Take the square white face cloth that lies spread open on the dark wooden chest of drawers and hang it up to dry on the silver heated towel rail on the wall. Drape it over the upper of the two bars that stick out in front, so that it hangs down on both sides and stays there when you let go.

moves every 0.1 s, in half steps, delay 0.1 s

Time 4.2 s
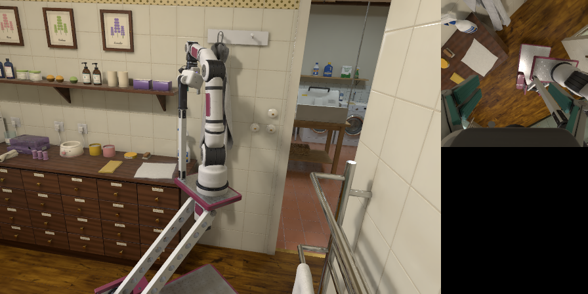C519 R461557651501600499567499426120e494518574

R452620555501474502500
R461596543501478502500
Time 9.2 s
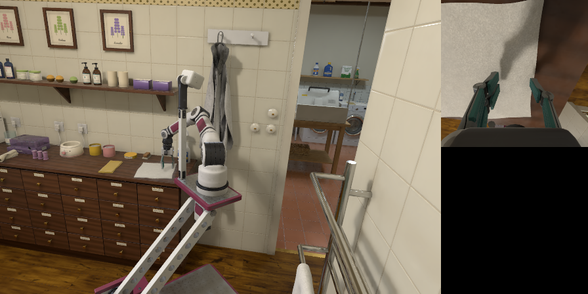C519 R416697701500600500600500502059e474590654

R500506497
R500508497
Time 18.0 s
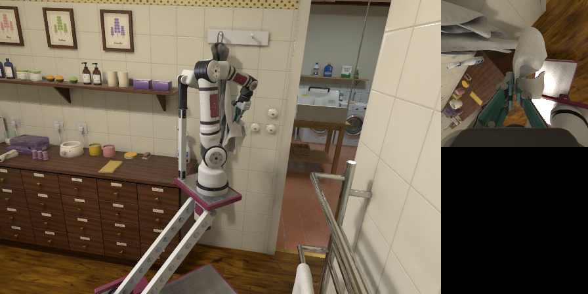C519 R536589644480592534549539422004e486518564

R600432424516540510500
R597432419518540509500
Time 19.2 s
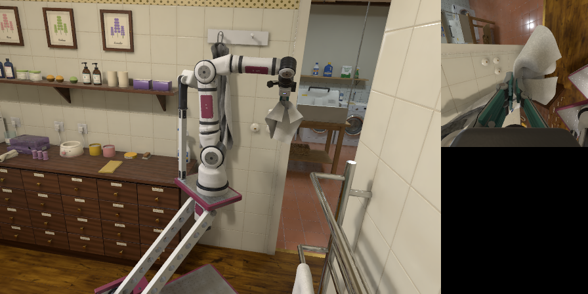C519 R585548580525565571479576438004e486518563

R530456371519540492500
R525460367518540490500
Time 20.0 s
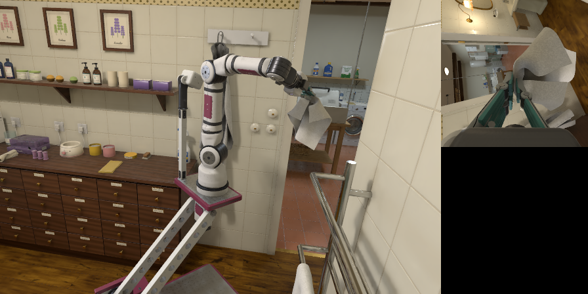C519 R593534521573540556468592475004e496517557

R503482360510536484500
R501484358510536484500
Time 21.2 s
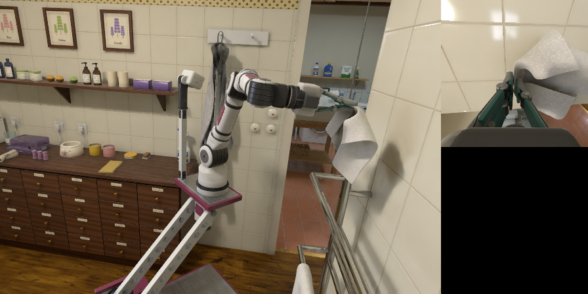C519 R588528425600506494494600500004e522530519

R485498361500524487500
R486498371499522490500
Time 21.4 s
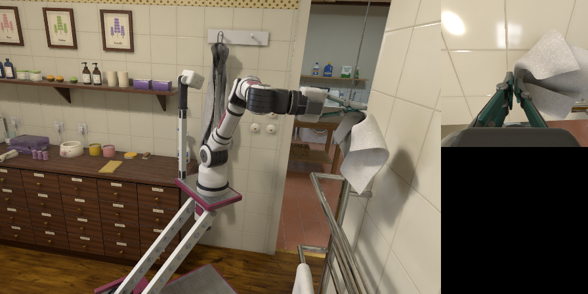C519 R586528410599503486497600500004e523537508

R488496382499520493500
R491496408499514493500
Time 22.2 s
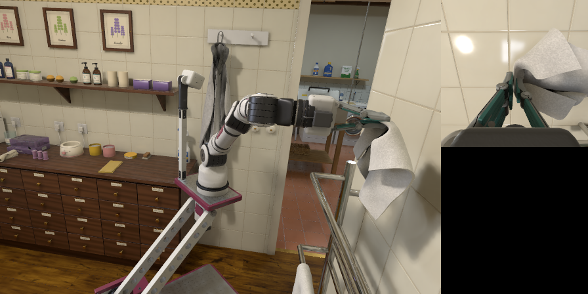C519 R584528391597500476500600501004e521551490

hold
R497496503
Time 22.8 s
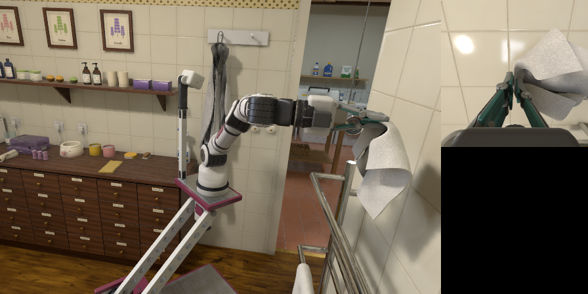C519 R584528392597500476500600500004e521551491

hold
hold
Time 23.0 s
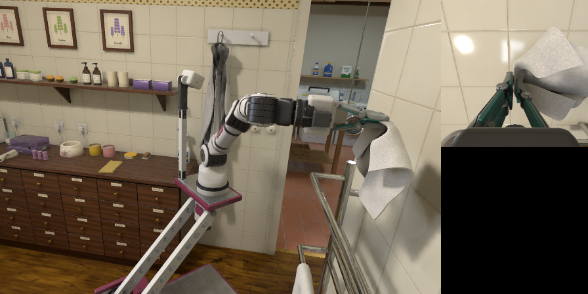C519 R584528392597500476500600501004e521551491

hold
hold
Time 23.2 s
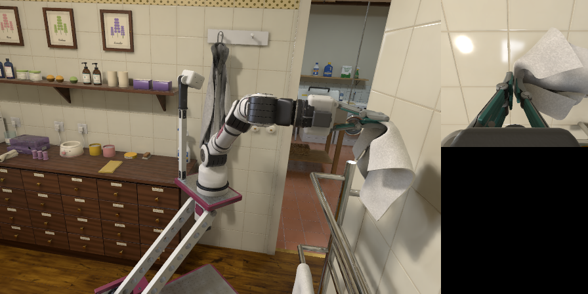C519 R584528392597500476500600501004e521551491

hold
hold
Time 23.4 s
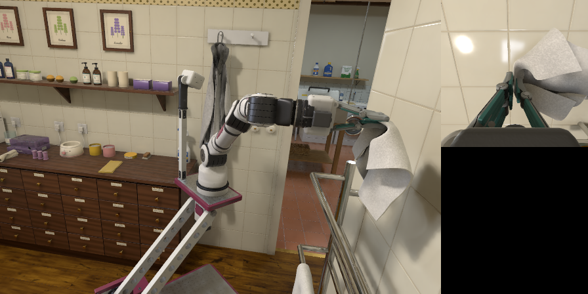C519 R584528392597500476500600501004e521551491

hold
hold
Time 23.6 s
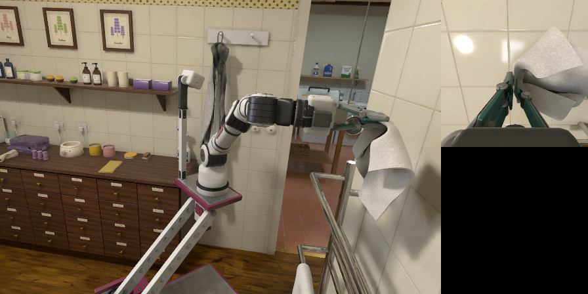C519 R584528392597500476500600501004e521551491

hold
hold
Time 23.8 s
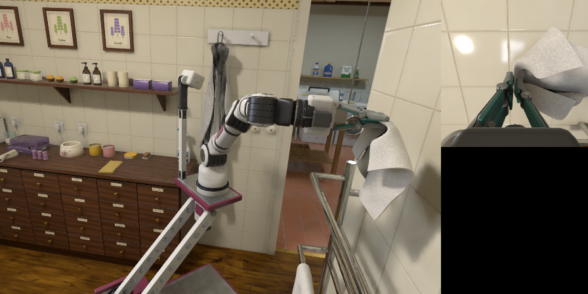C519 R584528392597500476500600501004e521551491

hold
hold
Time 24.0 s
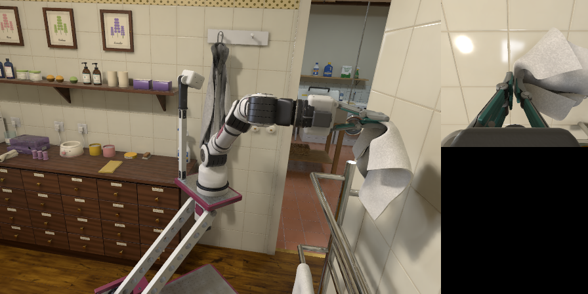C519 R584528392597500476500600501004e521551491

hold
hold
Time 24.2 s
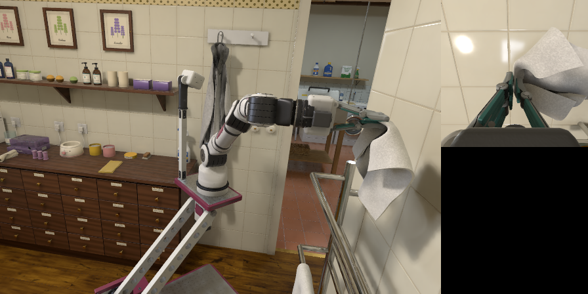C519 R584528392597500476500600501004e521551491

hold
hold
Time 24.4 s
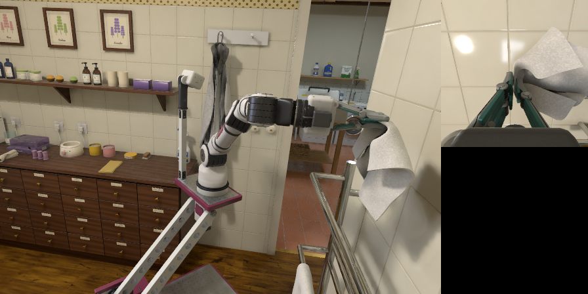C519 R584528392597500476500600501004e521551491

hold
hold
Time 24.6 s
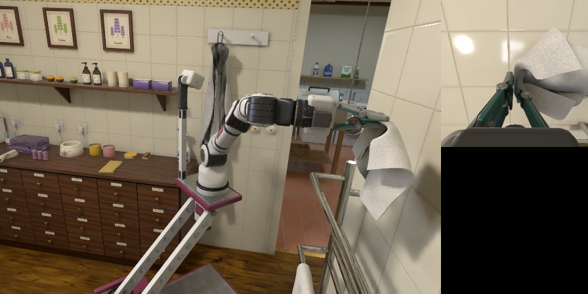C519 R584528392597500476500600501004e521551491

hold
hold
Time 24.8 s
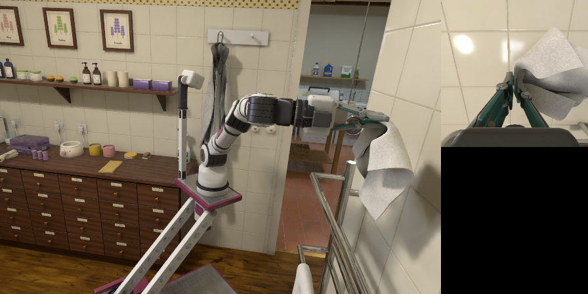C519 R584528392597500476500600501004e521551491

hold
hold
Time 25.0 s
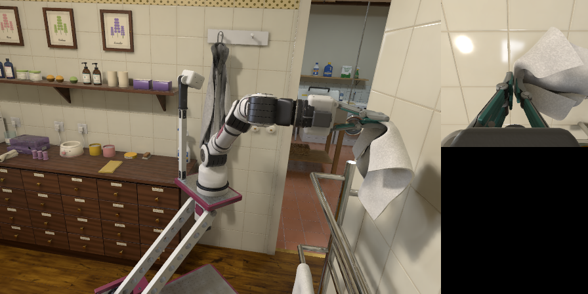C519 R584528392597500476500600501004e521551491

hold
hold
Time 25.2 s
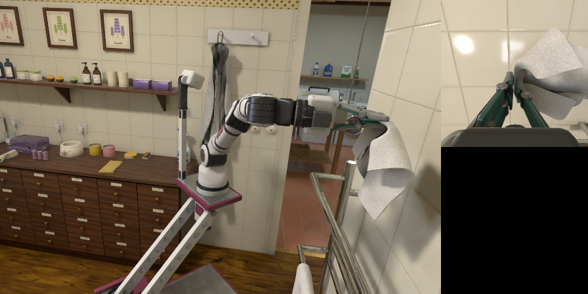C519 R584528392597500476500600501004e521551491

hold
hold
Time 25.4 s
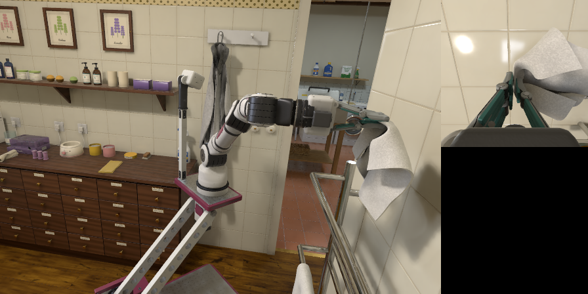C519 R584528392597500476500600501004e521551491

hold
hold
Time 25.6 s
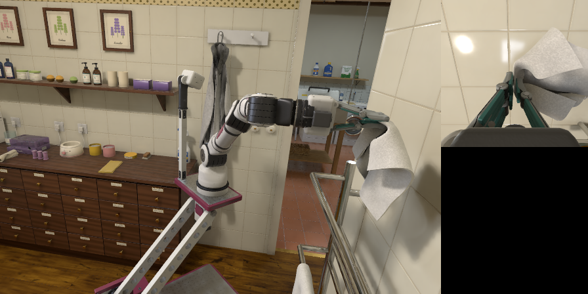C519 R584528392597500476500600501004e521551491

hold
hold
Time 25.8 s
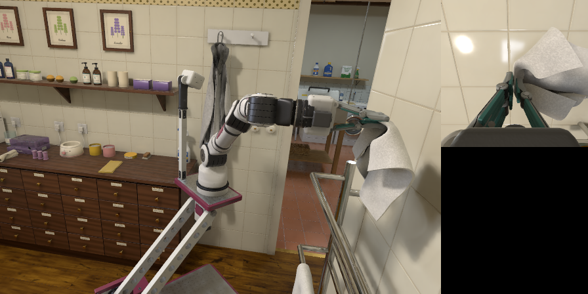C519 R584528392597500476500600501004e521551491

hold
hold
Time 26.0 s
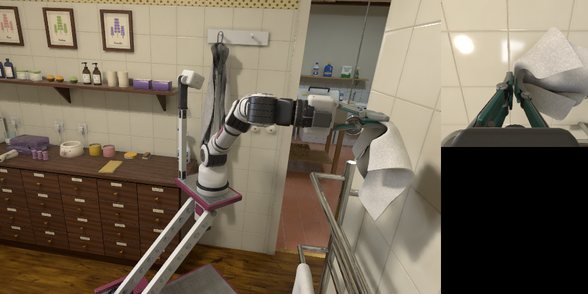C519 R584528392597500476500600501004e521551491

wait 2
R494520502501500502500
R488548502501498504500
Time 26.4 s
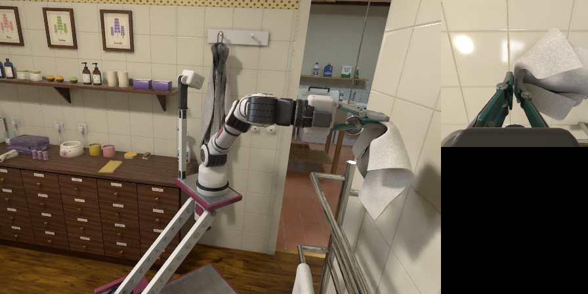C519 R584530392597501476499600501004e521550491

R484574503501496507500
R475584505502494512500e508502501
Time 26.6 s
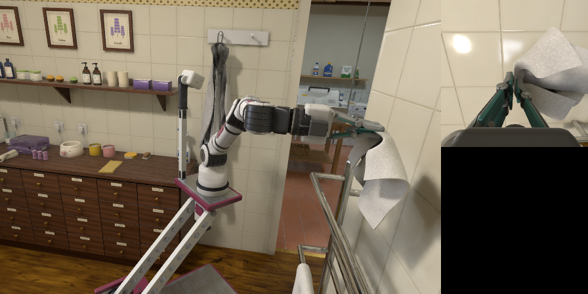C519 R582538391597503478497600501004e521550492

R458580506504494515500
R440570509504494517500
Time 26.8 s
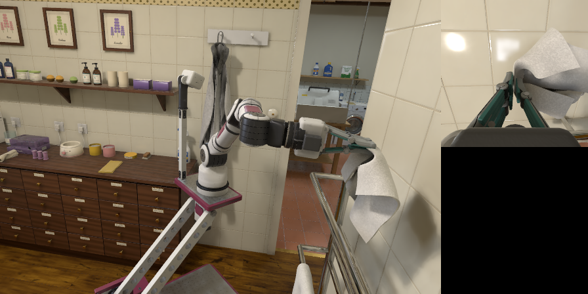C519 R578548392598508480492600502004e522550492

R427554512504494520500
R423544514505496522500
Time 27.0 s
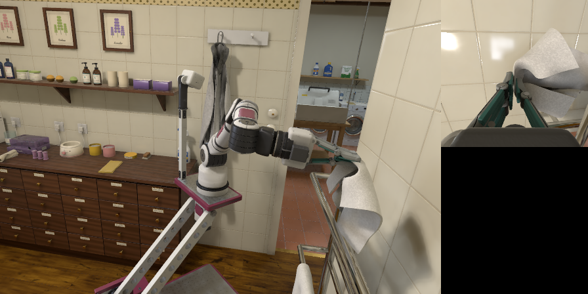C519 R570554393597515482485599503004e520549492

R439552512504496523500
R460568508504496523500
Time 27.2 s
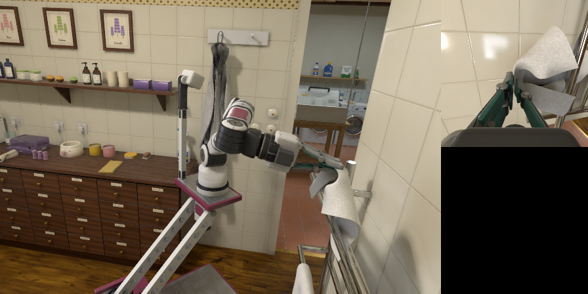C519 R563560394596523483477597504004e518549491

R485578504505498522500
R498578501505498522500
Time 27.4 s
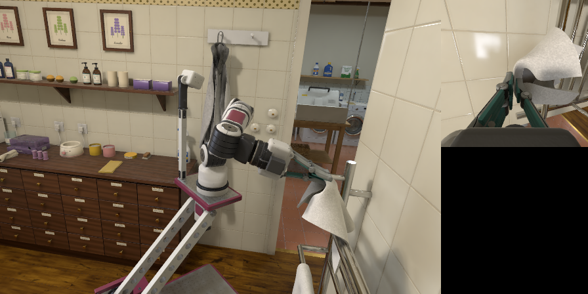C519 R561569395594531484470595506004e519550491

R498578501504498523500e525518492
R490576503503500526500e526516494
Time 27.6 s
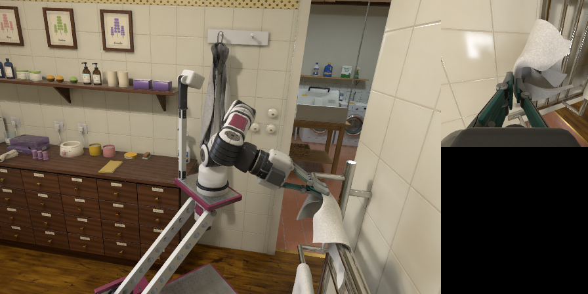C519 R561578394591538486462592507004e521552490

R484572506504500530500
R481566505506500532500
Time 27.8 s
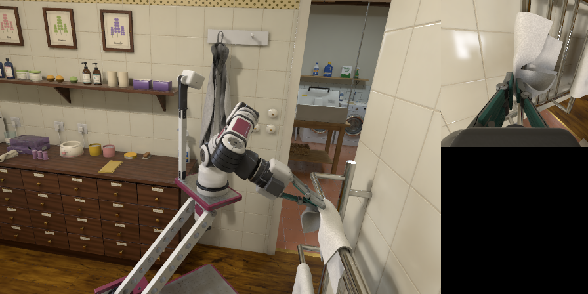C519 R559588395585550487450586509004e523553489

R487558503504500530500
R497552503503500529500
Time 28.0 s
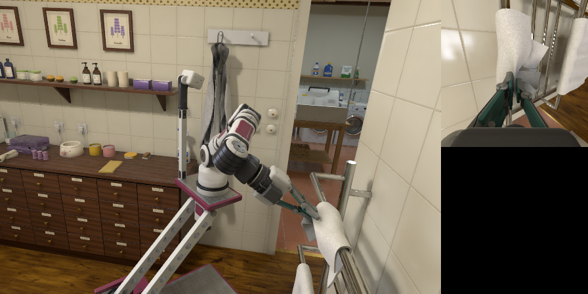C519 R558593395581557487444582509004e525555489

R501540502504500523500
R504524502502500514500
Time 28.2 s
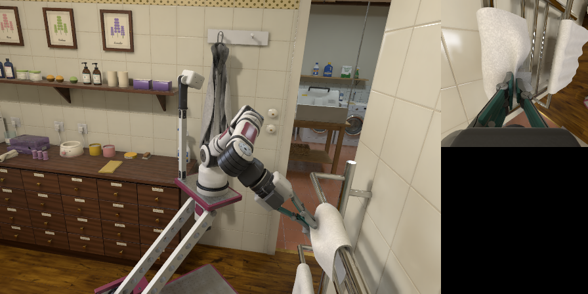C519 R559599395575565488436576511004e528556489

R500510500501500507500
hold
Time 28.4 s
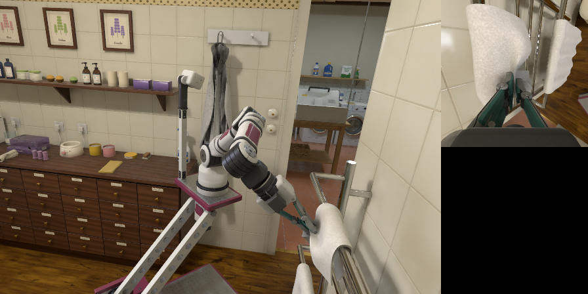C519 R559600395574566488434575511004e528557489

hold
R498496504
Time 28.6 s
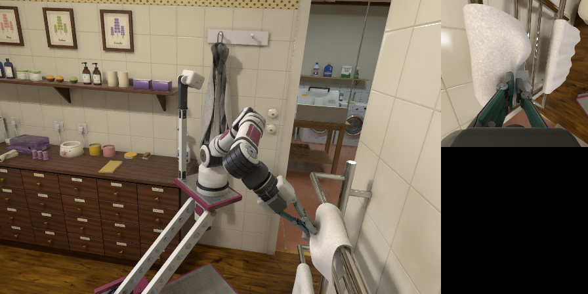C519 R559600395574567489434575511004e528557489

hold
hold
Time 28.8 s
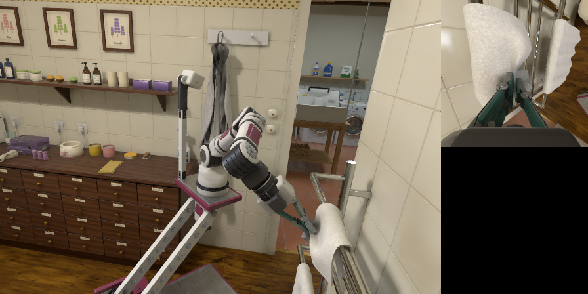C519 R559600395574566489434575511004e528556489

hold
hold
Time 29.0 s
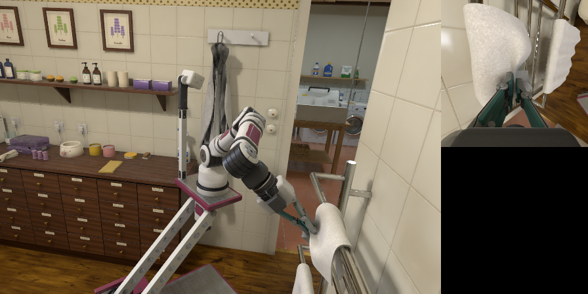C519 R559600395574567489434575511004e528556489

hold
hold
